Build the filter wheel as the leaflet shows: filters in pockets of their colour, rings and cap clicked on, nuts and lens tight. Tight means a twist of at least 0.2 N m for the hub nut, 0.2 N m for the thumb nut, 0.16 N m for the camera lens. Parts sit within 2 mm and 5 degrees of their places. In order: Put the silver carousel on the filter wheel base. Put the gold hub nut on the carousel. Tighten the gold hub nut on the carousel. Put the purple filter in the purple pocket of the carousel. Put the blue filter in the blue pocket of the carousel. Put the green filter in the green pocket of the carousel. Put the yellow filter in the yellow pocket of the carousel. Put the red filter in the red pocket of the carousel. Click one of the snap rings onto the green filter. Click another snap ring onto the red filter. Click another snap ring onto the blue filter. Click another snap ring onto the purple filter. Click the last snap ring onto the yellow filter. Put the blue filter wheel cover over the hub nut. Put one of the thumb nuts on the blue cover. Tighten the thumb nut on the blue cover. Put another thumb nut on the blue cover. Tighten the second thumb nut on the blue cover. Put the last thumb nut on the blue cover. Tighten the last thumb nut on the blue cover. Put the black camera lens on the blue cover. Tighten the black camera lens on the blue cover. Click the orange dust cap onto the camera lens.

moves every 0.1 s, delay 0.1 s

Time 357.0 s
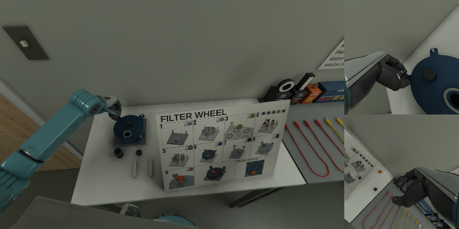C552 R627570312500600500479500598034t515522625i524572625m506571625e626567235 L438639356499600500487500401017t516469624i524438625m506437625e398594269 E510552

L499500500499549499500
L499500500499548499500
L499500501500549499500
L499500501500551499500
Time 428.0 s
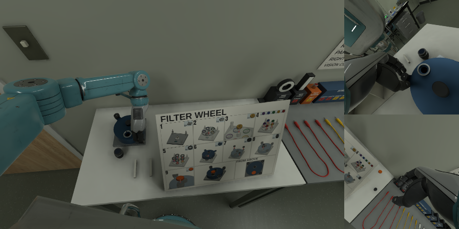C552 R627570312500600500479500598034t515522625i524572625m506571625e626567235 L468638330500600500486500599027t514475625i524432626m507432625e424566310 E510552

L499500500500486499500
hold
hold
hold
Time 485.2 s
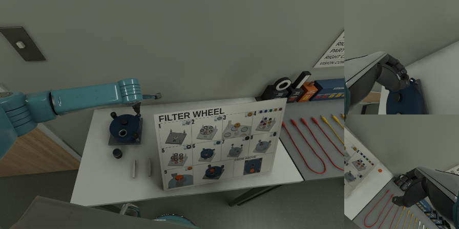C552 R626570312500600500479500598034t515522625i524572625m506571625e626567235 L462631359500600500540500408017t515472624i524440625m507439625e407569302 E510552

hold
hold
hold
hold
hold
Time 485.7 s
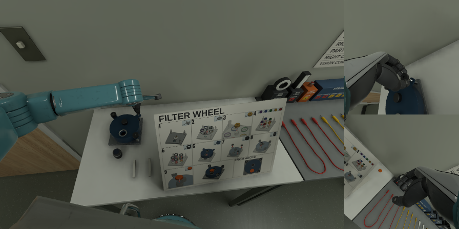C552 R627570312500600500479500598034t515522625i524572625m506571625e626567235 L462631359500600500539500408017t515471624i524439625m507438625e407569302 E510552

L501500500
hold
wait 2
Le500504498
Le501513493
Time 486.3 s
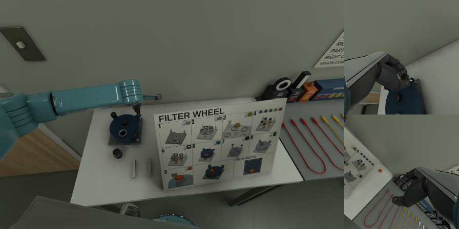C552 R627570312500600500479500598034t515522625i524572625m506571625e626567235 L462631359500600500539500408017t515471624i524439625m507438625e408569302 E510552

Le502521489
L500500500e504524487
Le506524487
L500500500500500500500e507523486
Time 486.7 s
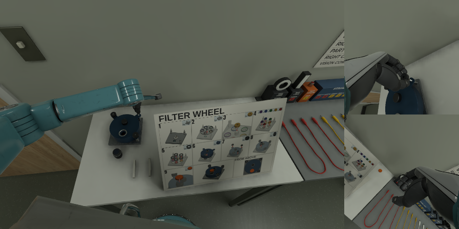C552 R627570312500600500479500598034t515522625i524572625m506571625e626567235 L462631359500600500539500408017t515471624i524439625m507438625e409577298 E510552

Le509522486
Lt502490497m499505497e510522486
hold
Le503506496
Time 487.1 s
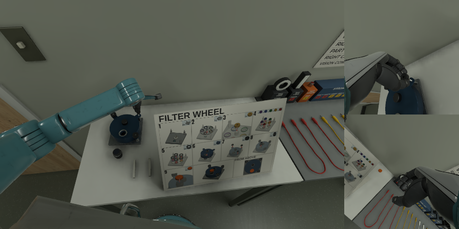C552 R627570312500600500479500598034t515522625i524572625m506571625e626567235 L462631359500600500539500408017t515471624i524439625m507438625e412586292 E510552

hold
hold
hold
L500502500
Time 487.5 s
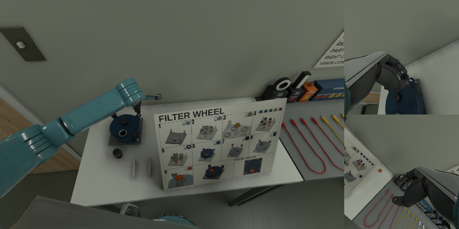C552 R627570312500600500479500598034t515522625i524572625m506571625e626567235 L462631359500600500539500408017t516471624i524439625m506439624e413588291 E510552

L499504500
L499505500
L500505500
L500505500
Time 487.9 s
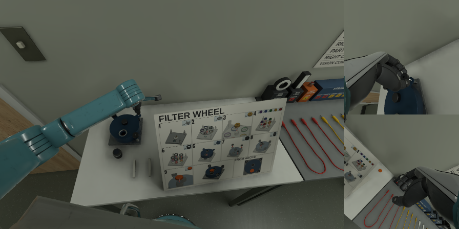C552 R627570312500600500479500598034t515522625i524572625m506571625e626567235 L462633359500600500539500408017t516471624i524439625m506439624e413588291 E510552

L500505500
L500505500
L500505500
L500505500
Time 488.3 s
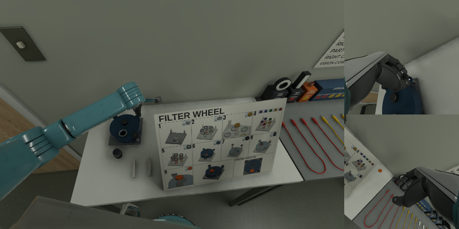C552 R627570312500600500479500598034t515522625i524572625m506571625e626567235 L462635359500600500539500408017t516471624i524439625m506439624e413589291 E510552

L500504500
L500504500
L500505500
L500505500
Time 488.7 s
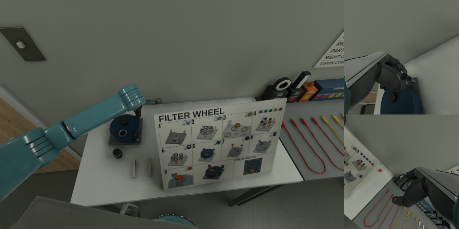C552 R627570312500600500479500598034t515522625i524572625m506571625e626567235 L462637359500600500539500408017t516471624i524439625m506439624e414589290 E510552

L500504499
hold
Lt500489498i498507498m500504499
Lt500488497i498508497m500505498
Lt501487497i498509497m500506498
L500501500500502500500t501486496m500507498
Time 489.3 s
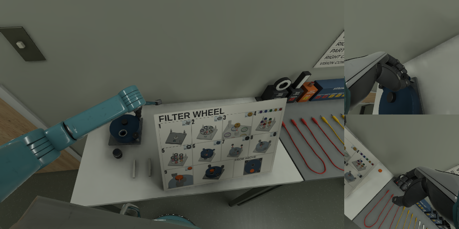C552 R627570312500600500479500598034t515522625i524572625m506571625e626567235 L462638359500600500539500408017t515471624i524439625m506438625e414590290 E510552

L500500500500513500500
L500500499500526500500
L500500499500538500500t501488497i498508497m500505498
L500500499499546500500t501487496i498509497m500506497
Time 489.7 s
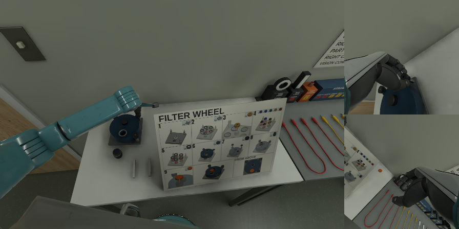C552 R627570312500600500479500598034t515522625i524572625m506571625e626567235 L462638359500600500521500402017t515470624i524439625m506439625e409588289 E510552

L500500499499550499500t501486496m500507497
L500501499499550499500e477472505
L500501499500546499500
L499500499500541499500e494478512
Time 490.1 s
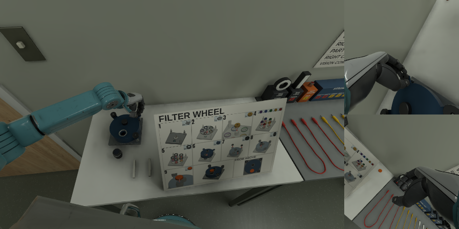C552 R627570312500600500479500598034t515522625i524572625m506571625e626567235 L462638359499600500453499412017t515470624i523439625m506438625e398579289 E510552

L499500500500538499500
L499501500500538500500
L499500500500539500500
L499500500499542500500
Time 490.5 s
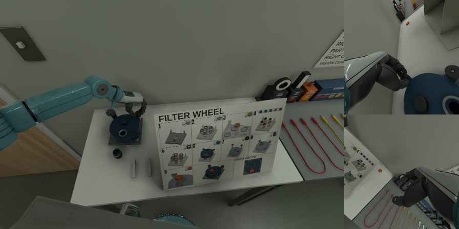C552 R626570312500600500479500598034t515522625i524572625m506571625e626567235 L462638359500600500412500452017t515470624i523439625m506438625e398573294 E510552

L500500500499546500500
L500500500500535500500
L500499500501516500500
Lt501487496m500506497
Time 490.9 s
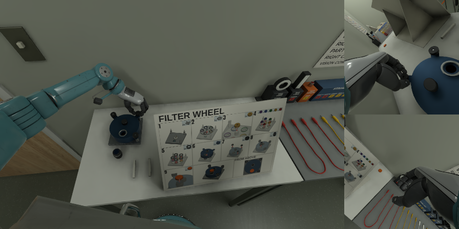C552 R626570312500600500480500598034t515522625i524572625m506571625e626567235 L462638358500600500400500509017t515470624i523439625m506439625e410573302 E510552

Lt500491498i499507498m500504499
L500500500500500500500m500504498
L500499500500499500500t500496499i500503499m500502499
L499499500500497500500t500499500i500499500m500500499
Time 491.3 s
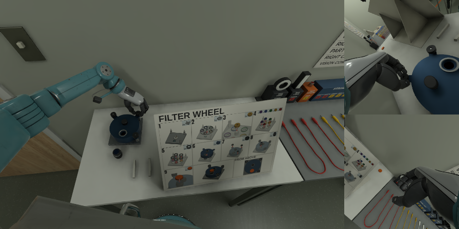C552 R627570312500600500479500598034t515522625i524572625m506571625e626567235 L462638358500600500401500512017t515471624i524439625m507438625e411573302 E510552

L499499501500491500500t500501500m500499500
L499499500500482500500t500501500i499498500m500498500
L499500500500472501500t500502500i499498500m500498500
L499501500500464501500t500503500i500497500m500497500
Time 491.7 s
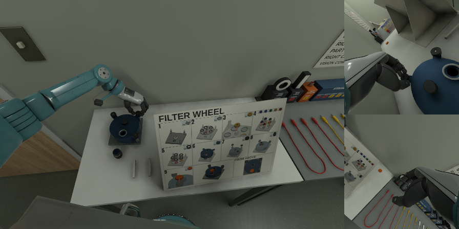C552 R627570312500600500479500598034t515522625i524572625m506571625e626567235 L462638359500600500400500493021t515472624i524436626m507436625e407573300 E510552

L499501500500459500500t500502500
L500500499500459499500t500501500
L501500499500459499500e489509484
L501500499500458499500
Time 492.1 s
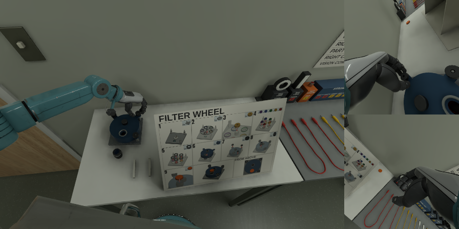C552 R627570312500600500479500598034t515522625i524572625m506571625e626567235 L462638358499600499421499439026t515474624i524434626m507434625e397573293 E510552

L501500500501457500500
L501500501501455500500
L501500501500450500500i500499500m500499500
L500500500500447500500
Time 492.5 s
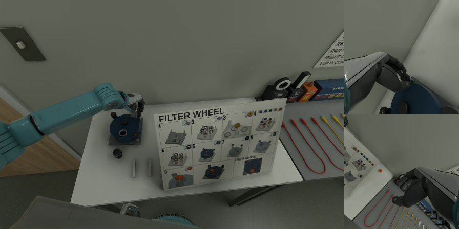C552 R627570312500600500479500598034t515522625i524572625m506571625e626568235 L462638358500600500473500404026t515475624i524434626m507433625e398580288 E510552

L500500500500446501500
L500500500500446501500i500499500
L500500500500446501500e551514512
L501501499499446501500
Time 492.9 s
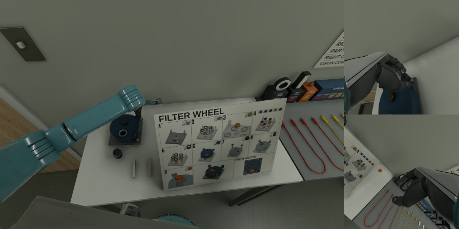C552 R627570312500600500480500598034t515522625i524572625m506571625e626567235 L462638359502600500550500413027t515475624i524433626m507432625e414591289 E510552

L501501499499446501500
L501500499499453502500
L501500498499473502500
hold
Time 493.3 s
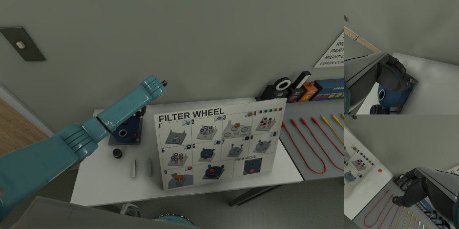C552 R626570312500600500480500598034t515522625i524572625m506571625e626567235 L462638359501600501594500466027t515475624i524432626m507432625e436592294 E510552

hold
hold
L501501500499504500500t500496500i500505500m500504500
L501501500499509500500t500495500i500506500m500505500
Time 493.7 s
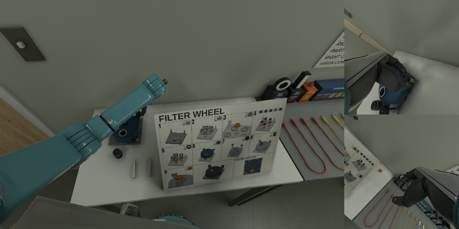C552 R627570312500600500480500598034t515522625i524572625m506571625e626567235 L462638359500600500595500468027t515474624i524432626m507432625e439591295 E510552

L500501500500516500500t500495500i500506500e481502497
L499500500500525500500t500495500i500501500m499500500
L500500500500537499500t500498499i500503499m500501499
L500501499500546499500t501493498i499504499m500503499
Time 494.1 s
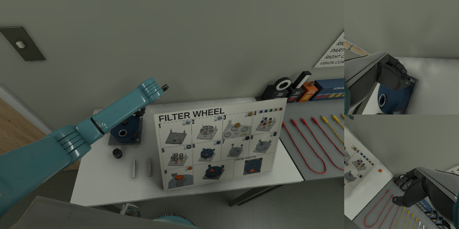C552 R626570312500600500479500598034t515522625i524572625m506571625e626567235 L462637359500600500581500442020t515471625i524437626m506435625e431592294 E510552

L499501499500550500500t501490497i499507498m500506498e449491488
L499500500499552500500t500489497
L499500500499552500500t499489497m500506498
L499500500500552499500i499506498
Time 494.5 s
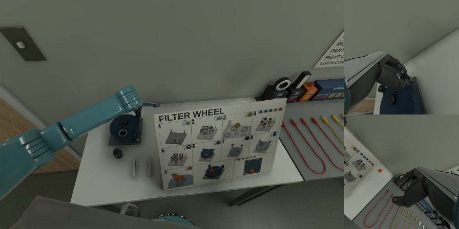C552 R627570312500600500479500598034t515522625i524572625m506571625e626567235 L462638359499600500520500402017t516470624i524438626m506437625e412589289 E510552

L499500500500552499500
L499500500499551499500
L499500500499547499500e484471511
L499500500500541499500
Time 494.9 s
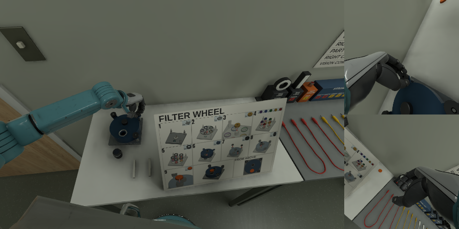C552 R627570312500600500479500598034t515522625i524572625m506571625e626567235 L462638358499600499448499415017t515470624i524438625m507437625e398580288 E510552

L498500501500538499500
L498500501499539499500
L499500501499540500500
L499500502500543500500
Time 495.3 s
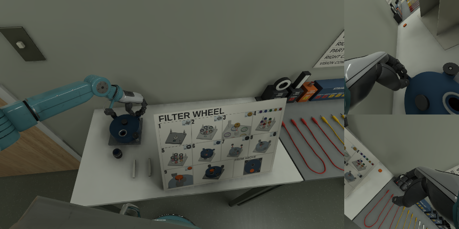C552 R626570312500600500479500598034t515522625i524572625m506571625e626567235 L462638358499600500409499457017t515469624i524438625m507437625e398573294 E510552

L500500502500547499500
L500499501500536499500
L500499501500517499500
hold
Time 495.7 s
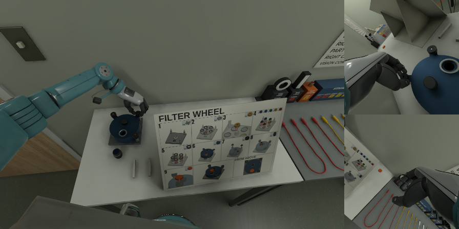C552 R626570312500600500480500598034t515522625i524572625m506571625e626567235 L462638358501600500401501512017t516470624i524438625m507437625e410573301 E510552

hold
L501499501500498501500t499490497m500505498
L501499501500495501500t500495499i500502499m500502499
L500499501500488500500t500501500i500499500m500499500
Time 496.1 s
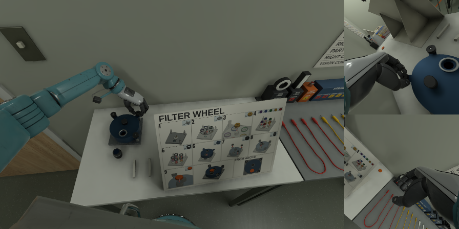C552 R627570312500600500479500598034t515522625i524572625m506571625e626567235 L462638358500600500401500511017t516470624i524438625m507437625e411573302 E510552

L500499501500479500500
L500500500500469501500t500502500i500498500m500498500e474498485
L499501500500462500500t500502500i500498500m500497500
L499501499500459499500t500502500i500497500m500497500
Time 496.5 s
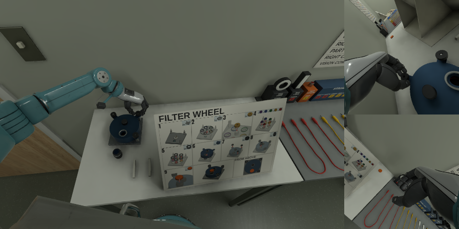C552 R627570312500600500479500598034t515522625i524572625m506571625e626568235 L462638359499600500403499475022t515472624i525436625m507435625e404573298 E510552

L501500498500459499500e484507483
L502500499500459500500
L500500500500457500500i500499500e499517486
L500500501500456500500i499499500
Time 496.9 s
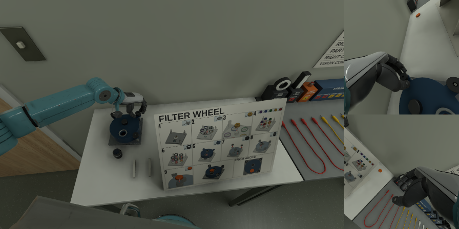C552 R627570312500600500479500598034t515522625i524572625m506571625e626568235 L462638358499600499434499425026t515474624i524433625m507433625e396575291 E510552

L500500500501453500500
L500500501501450500500
L500500501501447500500m500499500
L500500500500446501500
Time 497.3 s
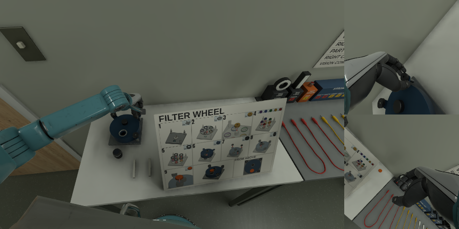C552 R627570312500600500479500598034t515522625i524572625m506571625e626567235 L462638359501600500498500400026t515474624i524432625m507433625e402584288 E510552

L500500500499446501500e548517511
L500501500499446501500
L500501500500446501500
L501501499499447501500
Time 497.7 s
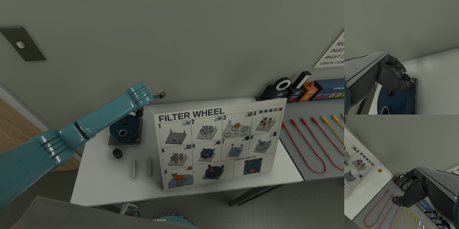C552 R626570312500600500480500598034t515522625i524572625m506571625e626567235 L462638359501600500570499429027t515474624i524432625m507432625e421592291 E510552

L501500498499459502500
L502500498499479502500
hold
L500500499
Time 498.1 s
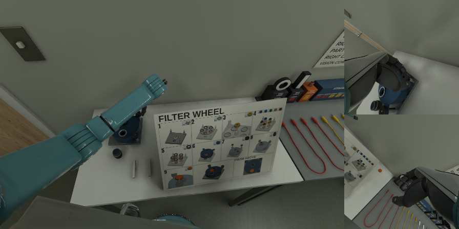C552 R626570312500600500480500598034t515522625i524572625m506571625e626567235 L462638359500600501595500469027t515474624i524432625m507432625e439592294 E510552

hold
L500501500499502500500t500495500i500505500m500505500
L500501500499506500500m500510500e492499500
L499500500500513500500t500495500i500505500m500507500
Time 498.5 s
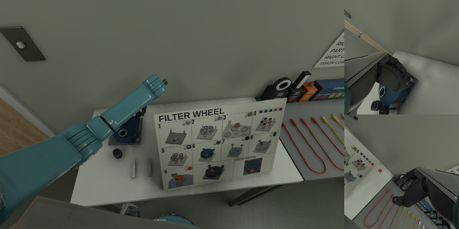C552 R627570312500600500479500598034t515522625i524572625m506571625e626567235 L462638358500600500594500467023t515472624i524434626m507434625e439592295 E510552

L499500500500520500500t500499500i500501500m499500500
L500501500500530499500t500494498i500502499m499500499
L500501500500542499500t500489497i500504498m500502498
L499500500500549500500t500488496i499505498m500505498e449494489
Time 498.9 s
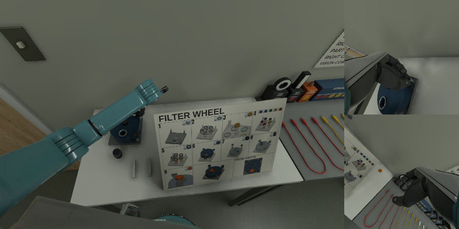C552 R626570312500600500479500598034t515522625i524572625m506571625e626567235 L462638359500600500576500435019t516470624i524436625m506436625e430593293 E510552

L499500500500552500500t500489497
L499500500500552499500t500489497i499505499
L499500500499552499500
L499500500499552500500e463474498
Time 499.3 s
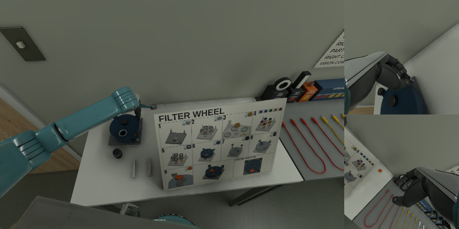C552 R627570312500600500479500598034t515522625i524572625m506571625e626567235 L462638358500600500511500401017t516469624i524437625m506437625e409589288 E510552

L499500500500552499500m500505498
L499500500500549499500
L499500500500543499500e489475511
L499500501499539499500
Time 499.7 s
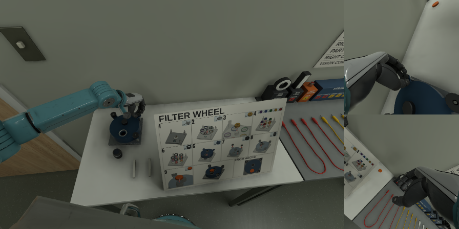C552 R627570312500600500479500598034t515522625i524572625m506571625e626567235 L462638358499600500441499419017t516469624i524437625m506436625e397578289 E510552

L499500501499538499500
L499500501500539499500
L499500501500541500500
L500500501500546500500
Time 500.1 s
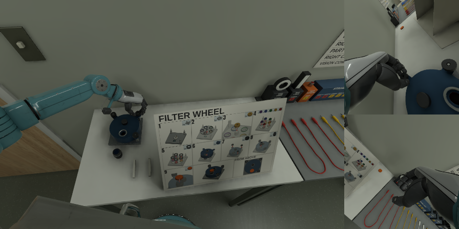C552 R626570312500600500479500598034t515522625i524572625m506571625e626567235 L461638358500600500407500464017t516469624i524437625m506436625e398573294 E510552

L500499501500544499500
L501499501500527499500
hold
hold
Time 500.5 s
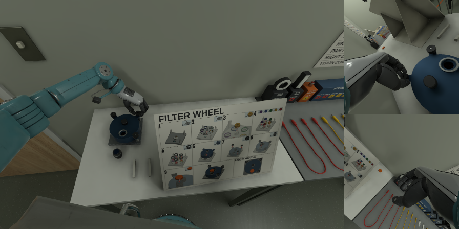C552 R626570312500600500480500598034t515522625i524572625m506571625e626567235 L462638358501600500401501512017t516469624i524437625m506437625e411573302 E510552

Lt498490497
hold
Lt498491497
L500499500500499500500t500496499i500502499m500502499
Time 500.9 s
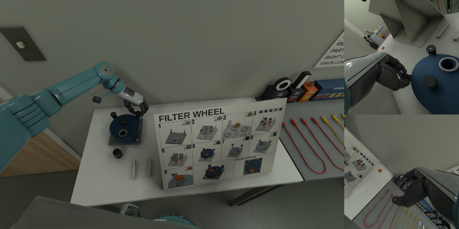C552 R627570312500600500479500598034t515522625i524572625m506571625e626567235 L462638359501600500401501512017t515469624i524437625m506437625e412573302 E510552

L500499500500497500500t501500500i500499500m500499500
L500499500500491500500t501501500i500498500
L500499500500483500500t500501500i500498500m500498500
L499501500500472501500t500501500i500497500m500497500
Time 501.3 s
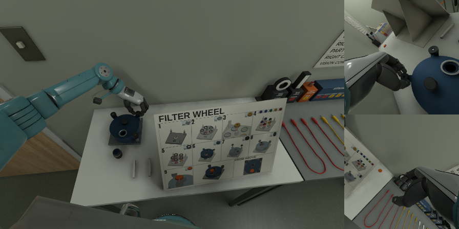C552 R627570312500600500479500598034t515522625i524572625m506571625e626567235 L462638359500600500400500502021t516471624i524436625m506436625e410573301 E510552

L499501500500462501500t500502500
L499501499500458500500i500498500
L501500498500458499500e481503483
L501500499500459499500m500499500e490511484
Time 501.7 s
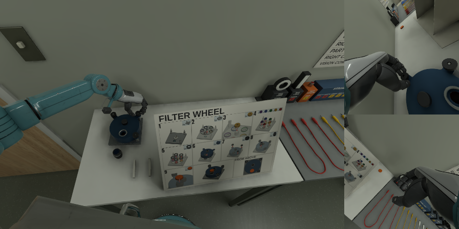C552 R627570312500600500479500598034t515522625i524572625m506571625e626567235 L461638359499600500413499450025t516473624i524433625m506433625e399573294 E510552

L501500500500458500500
L500500500500456500500
L500500501501454500500t499501500
L500500501501450501500
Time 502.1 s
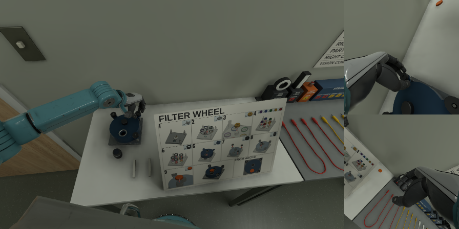C552 R626570312500600500479500598034t515522625i524572625m506571625e626567235 L462638358500600499459499409026t516473624i524433625m506432625e397579289 E510552

L500500501500447501500
L500500501500446501500
L500501500500446501500
L500501499500446501500
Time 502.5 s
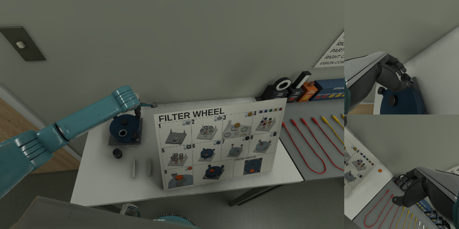C552 R626570312500600500480500598034t515522625i524572625m506571625e626567235 L462638359501600500534500406027t515474624i524433625m506432625e410589288 E510552

L500500499500447501500e553505514
L501500499499447501500
L501500499499455501500
L501501498499475502500
